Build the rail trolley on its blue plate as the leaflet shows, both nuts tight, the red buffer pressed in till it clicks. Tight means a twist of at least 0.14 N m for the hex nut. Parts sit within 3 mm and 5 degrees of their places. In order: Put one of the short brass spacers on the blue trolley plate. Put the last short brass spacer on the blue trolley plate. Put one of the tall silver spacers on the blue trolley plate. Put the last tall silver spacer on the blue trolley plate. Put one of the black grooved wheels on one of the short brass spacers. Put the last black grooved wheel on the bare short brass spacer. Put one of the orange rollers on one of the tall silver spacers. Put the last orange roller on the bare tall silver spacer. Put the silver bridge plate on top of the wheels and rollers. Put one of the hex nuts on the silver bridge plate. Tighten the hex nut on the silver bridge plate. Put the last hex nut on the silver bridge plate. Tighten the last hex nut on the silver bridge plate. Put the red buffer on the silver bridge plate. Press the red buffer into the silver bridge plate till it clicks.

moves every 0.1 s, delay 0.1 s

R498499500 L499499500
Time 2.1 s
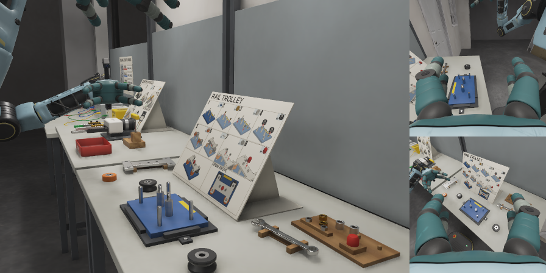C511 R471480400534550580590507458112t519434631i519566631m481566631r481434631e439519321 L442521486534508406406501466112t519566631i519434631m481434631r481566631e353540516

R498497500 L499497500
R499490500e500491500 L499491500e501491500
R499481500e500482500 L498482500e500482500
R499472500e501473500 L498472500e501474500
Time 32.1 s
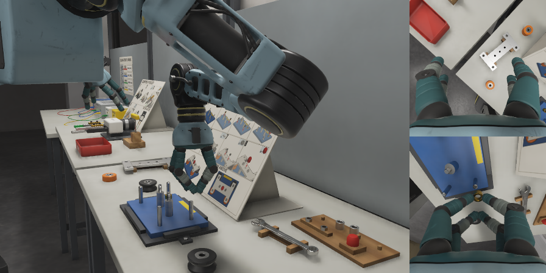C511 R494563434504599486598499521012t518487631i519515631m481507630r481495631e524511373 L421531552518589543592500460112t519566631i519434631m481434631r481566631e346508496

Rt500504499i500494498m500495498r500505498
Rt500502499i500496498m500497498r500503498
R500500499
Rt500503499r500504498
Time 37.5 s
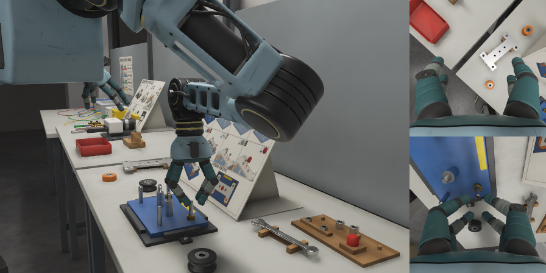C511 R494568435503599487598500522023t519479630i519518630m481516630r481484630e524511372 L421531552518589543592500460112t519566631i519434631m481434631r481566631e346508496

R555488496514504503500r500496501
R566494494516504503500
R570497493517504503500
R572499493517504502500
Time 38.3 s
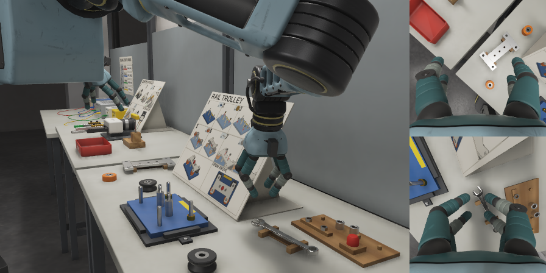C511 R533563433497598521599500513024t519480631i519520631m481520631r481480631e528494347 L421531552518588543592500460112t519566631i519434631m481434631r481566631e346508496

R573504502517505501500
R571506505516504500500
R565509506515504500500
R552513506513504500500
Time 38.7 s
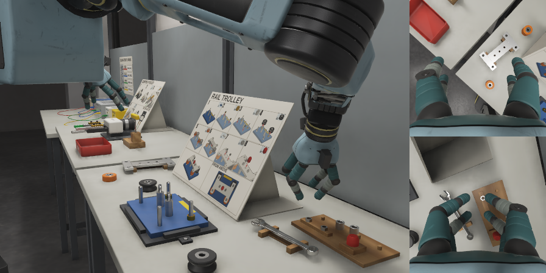C511 R560565434496591541600500508024t519480631i519520631m481520631r481480631e528494347 L421531552518588543592500460112t519566631i519434631m481434631r481566631e346508496

R536518504510503500500
R519521502
R507520500
R500514499
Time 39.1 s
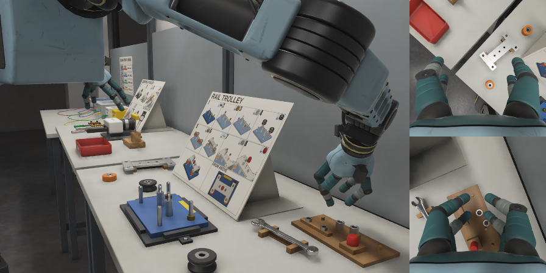C511 R572569435497587550600500505024t519480631i519520631m481520631r481480631e528497351 L421531552518588543592500460112t519566631i519434631m481434631r481566631e346508496

hold
hold
hold
hold
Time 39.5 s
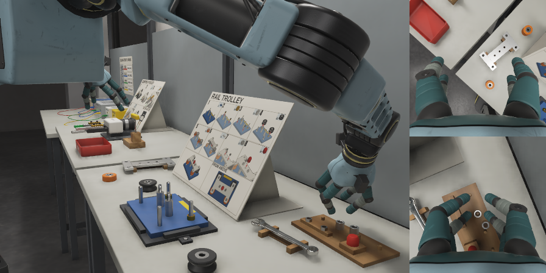C511 R572573435498586550600500505024t519480631i519520631m481520631r481480631e528499352 L421531552518588543592500460112t519566631i519434631m481434631r481566631e346508496

R499504499
R499508499
R499515499
R499518499
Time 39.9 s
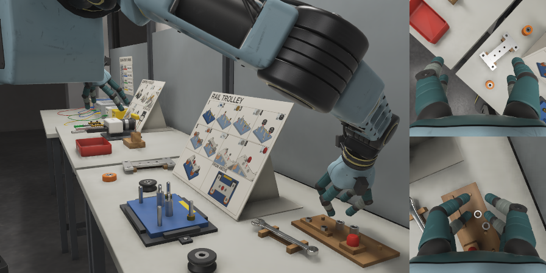C511 R572575435498586550600500505024t519480631i519520631m481520631r481480631e527500352 L421531552518588543592500460112t519566631i519434631m481434631r481566631e346508496

R499517499
R499512499
R499507499
hold
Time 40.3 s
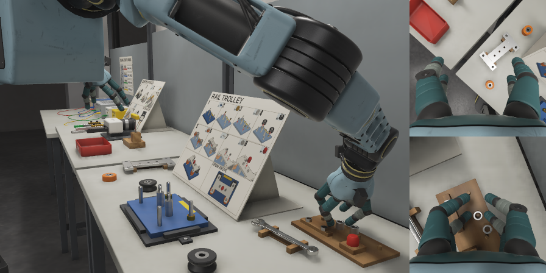C511 R572580435498586550600500505024t519480631i519520631m481520631r481480631e527502354 L421531552518588543592500460112t519566631i519434631m481434631r481566631e346508496

hold
hold
Rt500506500i500495500m500495500r500505500
hold
Rt500506500i500494500m500495500
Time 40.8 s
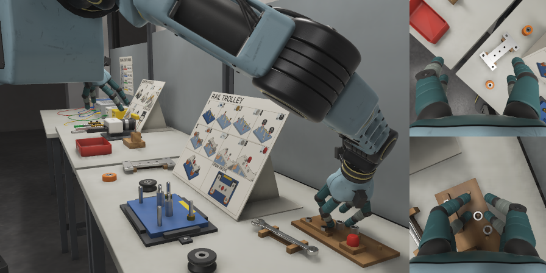C511 R572580435498586550600499505017t519484631i519517631m481518631r481483631e527502354 L421531552518589543592500460112t519566631i519434631m481434631r481566631e346508496

Rt500506500i500494500m500494500r500505500
Rt500506500i500494500m500494500r500505500
R499500500t500506500i500494500m500499500r500501500
Rt500506500i500494500m500499499r500499500
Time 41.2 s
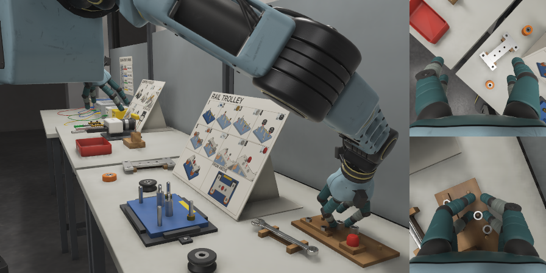C511 R572580435498586550600499505005t519490631i519511631m481516632r481486632e527502354 L421531552518588543592500460112t519566631i519434631m481434631r481566631e346508496

Rt500505500i500494500
Rt500502499i500497498m500494498r500505498
Rt500504497i500493496m500489496r500510496
Rt500507495i500488493m500484494r500515494
Rt500508495i500487493m500483493r500516493
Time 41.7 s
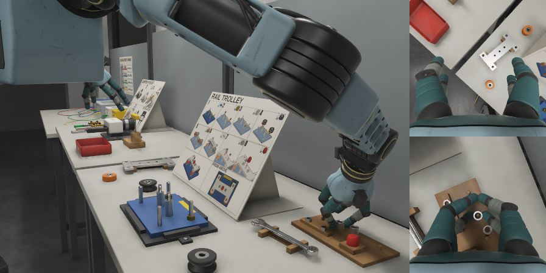C511 R572580435498586550600500505000t519494631i519507631m481515631r481486631e527502354 L421531552518588543592500460112t519566631i519434631m481434631r481566631e346508496

Rr500516494
Rt500507497
hold
hold
R499494499
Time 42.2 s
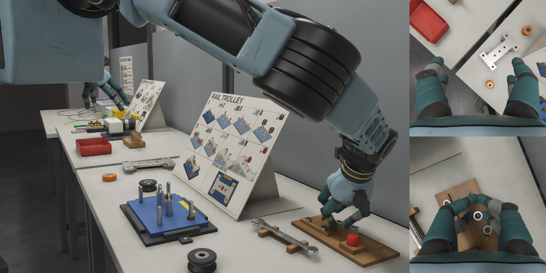C511 R572581435498586550600500505000t519494630i519506630m481514631r481487631e527502354 L421531552518588543592500460112t519566631i519434631m481434631r481566631e346508496

R499488499
R496479499
R491473500501499500500
R478470501501497500500
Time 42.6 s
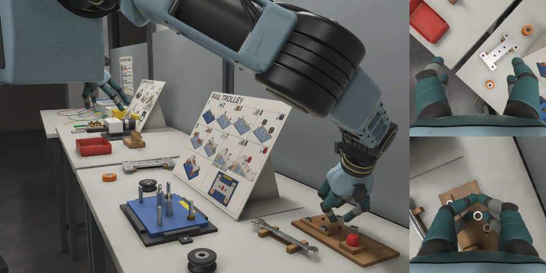C511 R571575435498586550600499505000t519494630i519506630m481514631r481487631e527500352 L421531552518588543592500460112t519566631i519434631m481434631r481566631e346508496

R463471503500496500500
R448474505500495500500
R438478506500494500500
R433480507500493501500
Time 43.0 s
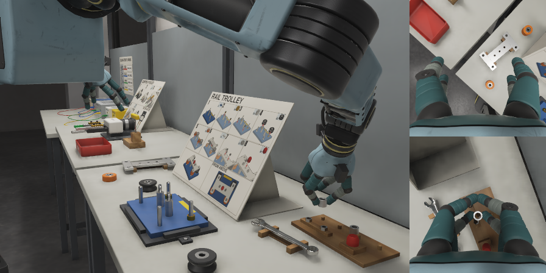C511 R559567436497586550600499509000t519494630i519506630m481514631r481487631e527495346 L421531552518589543592500460112t519566631i519434631m481434631r481566631e346508496

R432481508500492501500
R432482511500492501500
R431484513500492501500
R431485515500492501500
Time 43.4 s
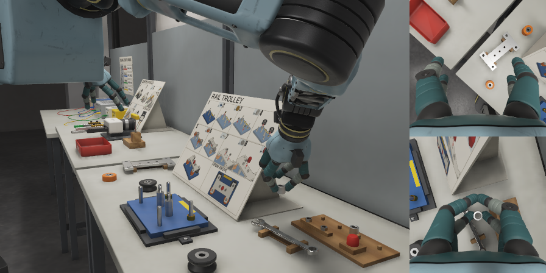C511 R537561440493587550599498517000t519494630i519506630m481514631r481487631e526492341 L421531552518589543592500460112t519566631i519434631m481434631r481566631e346508496

R432485518501492501500
R433485520501491501500
R434486522500491501500
R435488523500491501500
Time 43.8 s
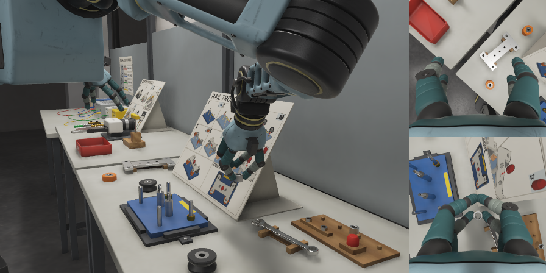C511 R512556447487586549596499527000t519494630i519506630m481514631r481487631e526497345 L421531552518588543592500460112t519566631i519434631m481434631r481566631e346507496

R435490524500491501500
R434493524500490500500
R434495524501490500500
R434498523501490500500
